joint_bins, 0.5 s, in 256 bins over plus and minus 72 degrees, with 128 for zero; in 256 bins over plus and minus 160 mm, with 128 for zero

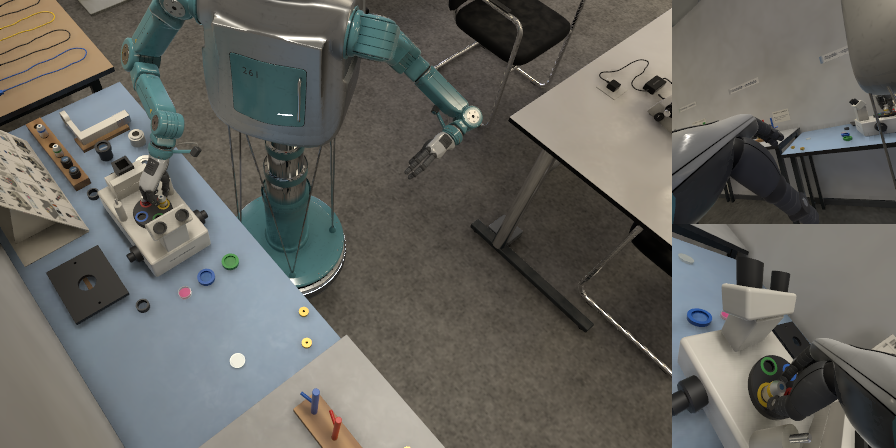R joints -4 37 -30 124 -4 -77 62, 352 -245 121, 0 2 -100, 95 -30 -1, 10, tips 14 28 125, 16 61 125, 7 45 70. L joints -46 4 59 82 124 -94 -88, 45 399 150, 46 -58 -67, -83 -1 -55, 96, tips 15 12 123, 21 -106 124, 4 -106 125. Torso joints 422. Base. Camera 1150 403 1471, -54 -10 -84, -27 96 6

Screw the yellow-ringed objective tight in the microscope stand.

128 128 128 128 128 128 128 40 119 119 130 134 137 130 128 128 128 128 128 128 128 128 128 128 255 128 128 128 128 128 128 128 128 128 128 128 128 128
